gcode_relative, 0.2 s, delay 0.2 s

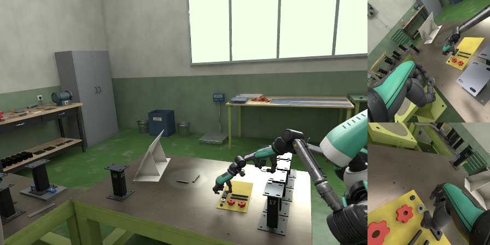R 780 -22 52, 3 2 -100, 86 50 4, 21, tips 17 22 106, 17 72 108, 6 43 74, -10 40 66, -21 39 60. L 520 210 348, 10 -3 -99, -93 34 -10, 12, tips 18 -28 107, 18 -65 108, 6 -45 64, -10 -42 58, -22 -41 52. Base. Camera 383 1222 836, 43 -87 -25, -90 -43 -6

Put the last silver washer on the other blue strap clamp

T1 G91 G1 X-0.2 Y1.5 Z-16.6 A0.0 B0.0 C0.0 S21.6
T2 G91 G1 X0.0 Y0.0 Z0.0 A0.0 B0.0 C0.0 S0.0
